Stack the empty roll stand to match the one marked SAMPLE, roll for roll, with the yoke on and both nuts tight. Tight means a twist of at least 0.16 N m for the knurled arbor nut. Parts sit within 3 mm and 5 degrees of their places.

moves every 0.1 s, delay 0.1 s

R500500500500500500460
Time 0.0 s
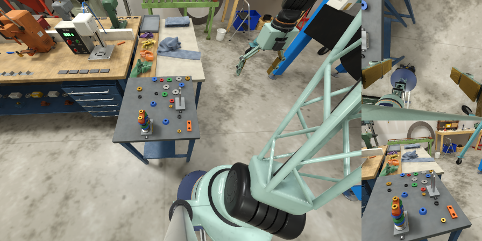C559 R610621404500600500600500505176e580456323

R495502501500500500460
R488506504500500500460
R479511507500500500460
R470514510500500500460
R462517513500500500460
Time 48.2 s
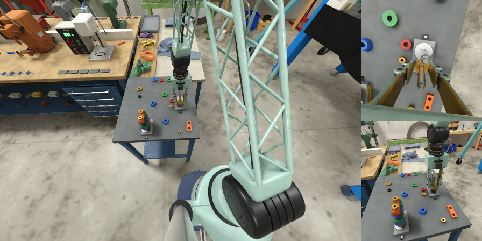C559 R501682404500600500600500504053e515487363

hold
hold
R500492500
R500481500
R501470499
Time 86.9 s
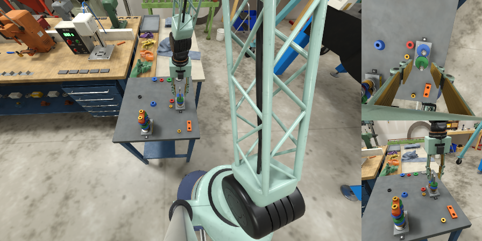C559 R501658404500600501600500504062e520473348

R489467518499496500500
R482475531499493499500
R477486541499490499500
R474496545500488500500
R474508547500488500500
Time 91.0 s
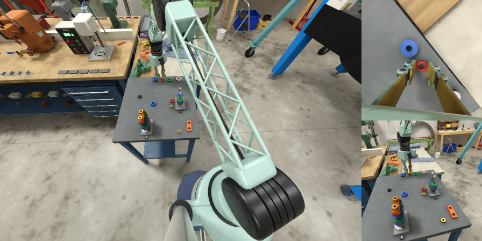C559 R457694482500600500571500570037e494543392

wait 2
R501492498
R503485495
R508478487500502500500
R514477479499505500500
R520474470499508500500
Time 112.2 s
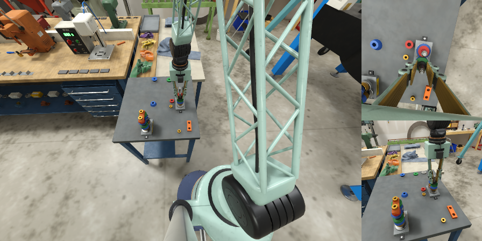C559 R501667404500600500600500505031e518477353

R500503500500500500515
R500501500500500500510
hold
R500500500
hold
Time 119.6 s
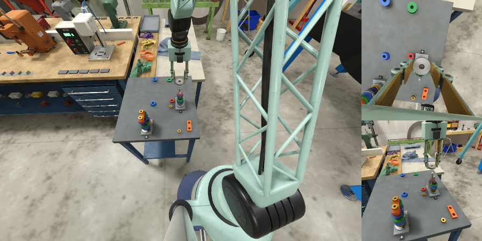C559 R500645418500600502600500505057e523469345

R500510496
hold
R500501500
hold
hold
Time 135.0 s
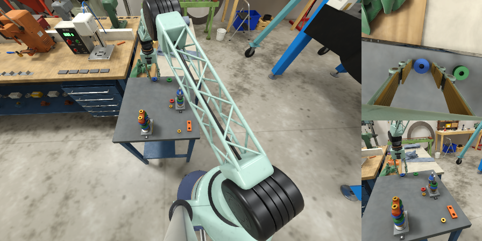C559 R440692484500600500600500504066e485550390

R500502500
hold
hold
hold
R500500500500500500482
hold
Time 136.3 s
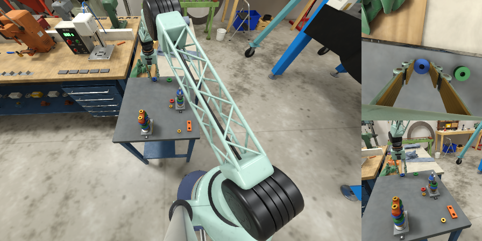C559 R440692484500600500600500504050e485550391

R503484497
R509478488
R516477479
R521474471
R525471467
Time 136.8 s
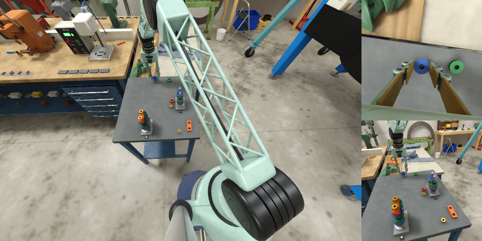C559 R445683477499600502600501505051e490531384

R527472466
R528472466
R528472466497500498506
R527472465497500498505
R526472465
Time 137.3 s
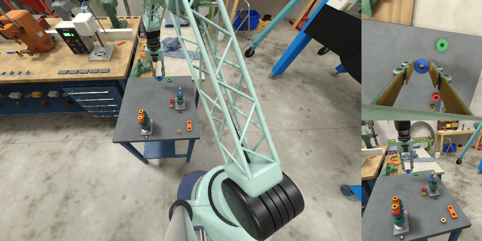C559 R459669460499600503600501504050e497509374

R526472466
R526473465
R527473465
R528474465
R528476466
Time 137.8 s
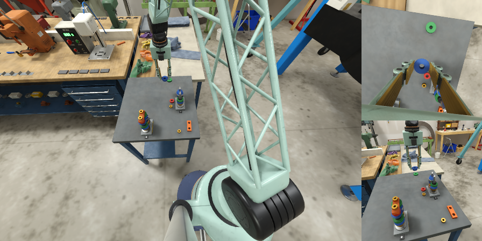C559 R473654440499600503600501505050e507487360

R528479465
R528482463
R529487462
R529493462
R526499467
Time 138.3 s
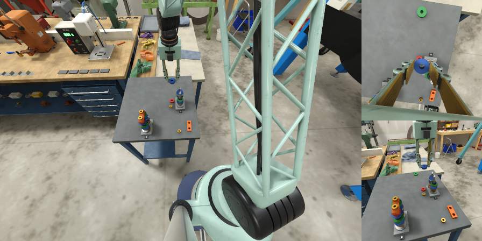C559 R490643418499600503600501504050e519468342

R523504471
R518508478
R513509484
R508508490
R504507495
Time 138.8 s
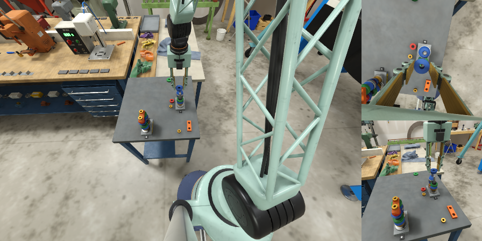C559 R500645405499600501600501504050e523465338

hold
R500502500
R500500500
hold
R500500500
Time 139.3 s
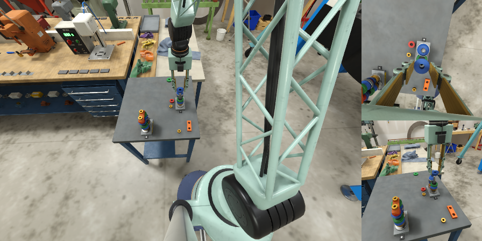C559 R501647404500600500600500504050e523466339

R500503501500500502500
R500506501500500503500
R501508501501500503500
R500508500
R500507500
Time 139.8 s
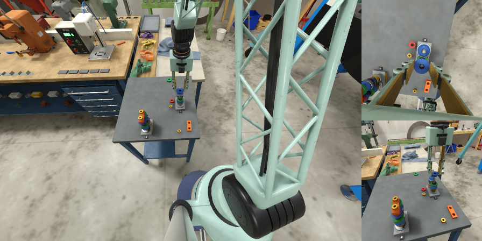C559 R501650404497600501600503505050e524467341

R500508500
R501511500
R500514500
R500517500
R501519500
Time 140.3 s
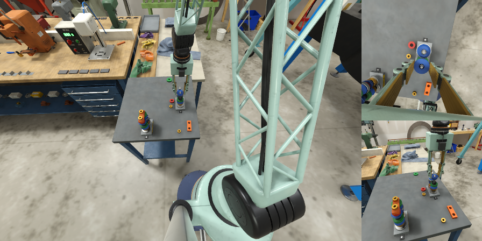C559 R501656404497600501600503504050e523470345

R501516501
R500510500
R500505501
R500503501500500500515
R500501501499500500511
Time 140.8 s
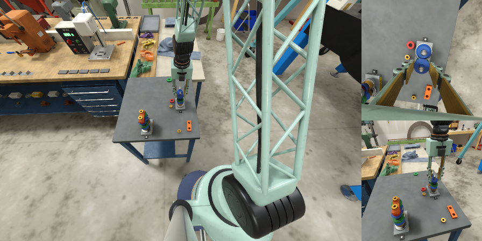C559 R501663404497600502600503504050e521474350

hold
hold
hold
hold
hold
hold
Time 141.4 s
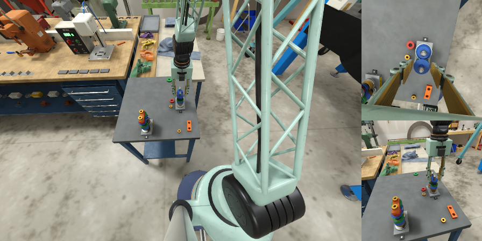C559 R501663404497600501600503504061e521474351

R500491500
R500481500
R499472500500501500500
R498469501500504500500
R495472504500509499500
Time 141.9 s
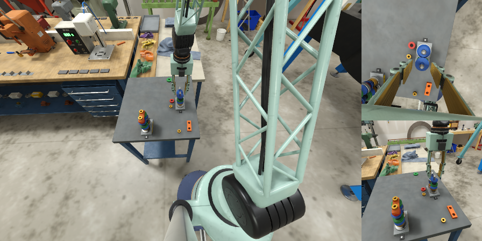C559 R501654404496600501600504503061e523470345

R492477507499514499500
R487485510499518500500
R486491511499519500500
R485495513500518500500
R485499513500518500500
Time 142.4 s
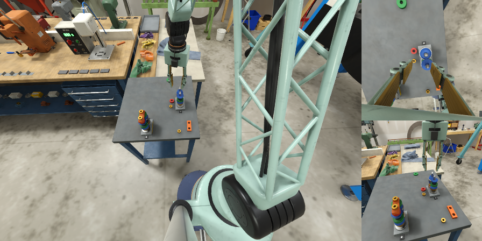C559 R494644410498600502595503470061e521466339

R485502513500518500500
R485506512500518500500
R487511511500518500500
R490514509500518500500
R492517507500518501500
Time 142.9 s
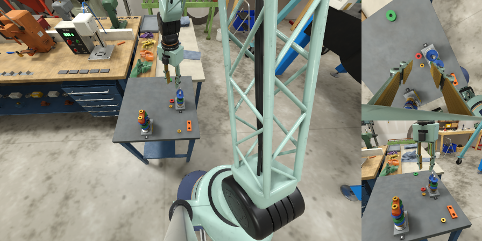C559 R488647416499600501581501441061e516471344

R493518505501518501500
R495519504501518500500
R495519503501518500500
R497520502500518500500
R498520501500518501491
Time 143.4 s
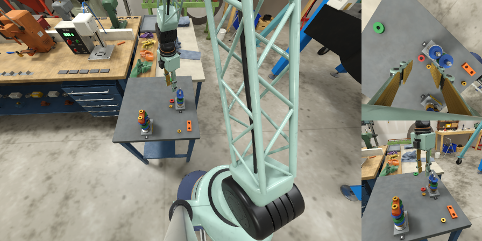C559 R484659418500600500552500414061e511479353

R498520500501518501500
R499520500501518500500
R500519500500518500500
R501520500500518500500
R500520500500518501500
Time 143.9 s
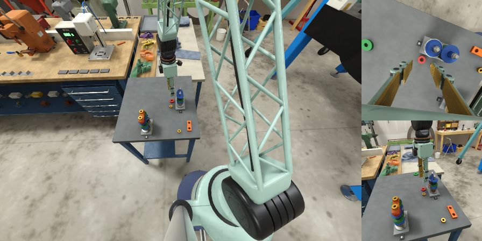C559 R484670418500600500518500402057e508486359

R499521499500517500500
R500523500500514500500
R500524500500511500500
R501520500500506500500
R499513501
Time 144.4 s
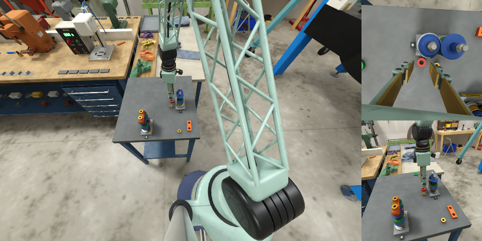C559 R484682418500600499494499400052e506494366

R500505500
R500501500
hold
hold
R500509499
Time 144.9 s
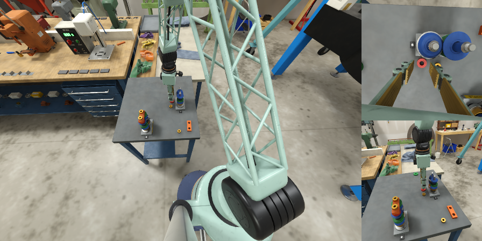C559 R484683418500600500494500400052e505495367

R499517499
R499520500
R499517500
R500513500
R500509500
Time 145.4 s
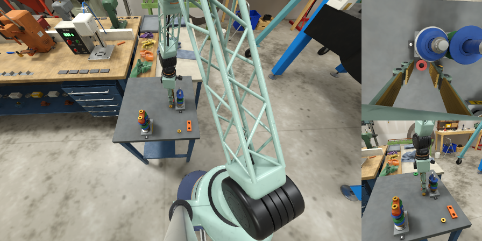C559 R483692418500600499494499400052e503501371

R501505500
R500502500
hold
hold
R500500500501500500476
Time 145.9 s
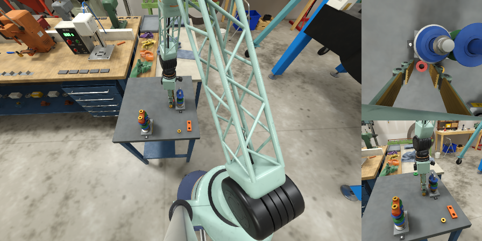C559 R484694418500600500494500400052e503502372

R500501500
hold
hold
hold
hold
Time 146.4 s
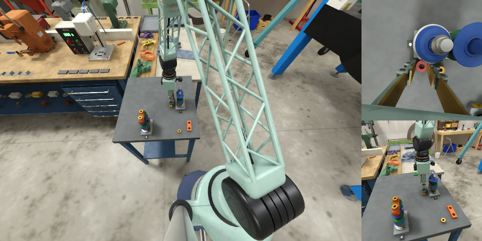C559 R484694418500600500494500400037e503502372

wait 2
R500491500
R500482500500499500500
R501475499499494500500
R500473500499489500500
R500474500499486500500
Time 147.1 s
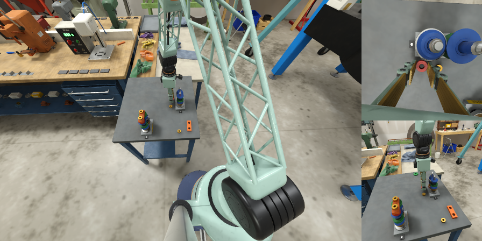C559 R484686418500600501501501400037e505495367

R500476500500484500500
R500478500500482500500
R500478500499482500500
R500478500499483499500
R500478501499483499500
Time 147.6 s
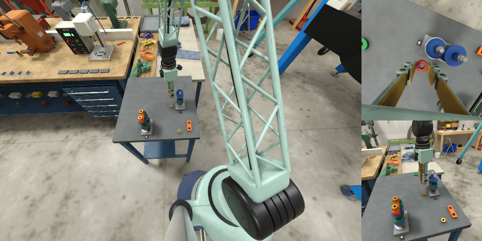C559 R484672418499600501533501406037e508486360

R500478500500482500500
R500479500500482500500
R500478500500483500500
R500478500499483499500
R501478500499483500500
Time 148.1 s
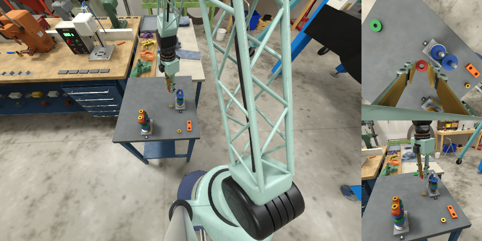C559 R484660418500600501563501422037e511479353

R501479499499482500500
R502479498500482500500
R503478497500483499500
R505479496500483499500
R506481495499482500500
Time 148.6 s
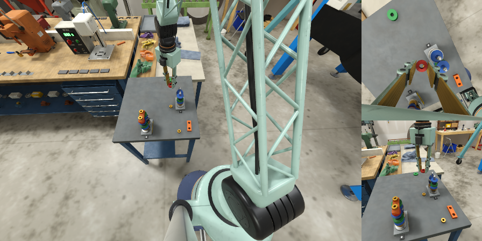C559 R485649417500600501584501445037e514473347

R510484491499482500500
R513488489499483500500
R516495488499483499500
R517502487499483499500
R517506486500483499500
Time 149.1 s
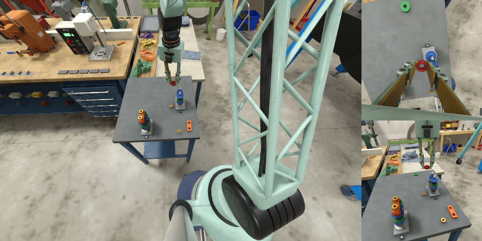C559 R492642412499600501598501481037e520467340

R517508485500483499500
R516510486500488500500
R515511488499493500500
R510510492
R505508496499499499500
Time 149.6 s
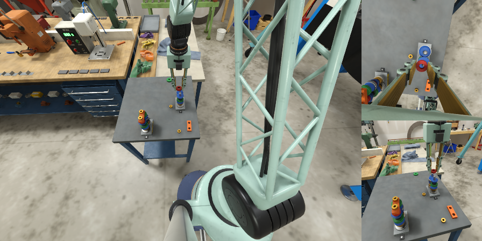C559 R500646404499600501600501503037e523466339

hold
R500501500
hold
hold
R500503500
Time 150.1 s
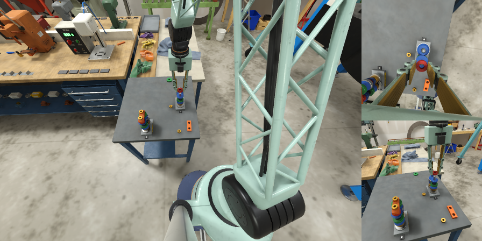C559 R501649404500600500600500504037e523466340

R500506500
R500509501
R500509501
R500509501501500500500
R500509500
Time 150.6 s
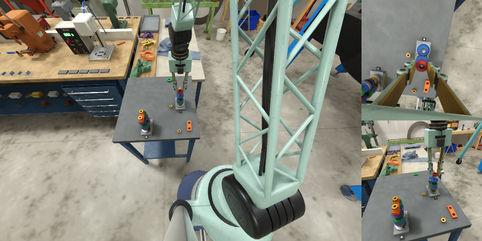C559 R501652404500600500600500504037e522468343

R500511500
R499513500
R499514501
R500511501
R500507501
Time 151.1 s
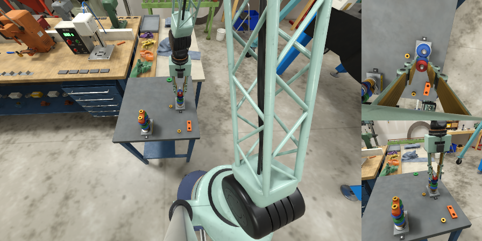C559 R501658404500600500600500504037e520472347

R500504501500500500514
R500502501500500500510
hold
hold
hold
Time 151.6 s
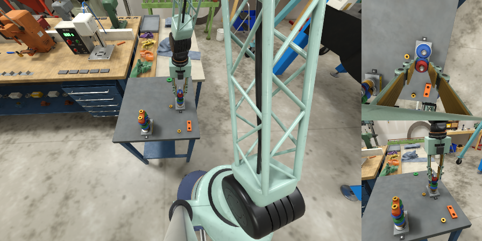C559 R501661404500600500600500504047e520473349

hold
hold
hold
hold
R500492500
R499484501
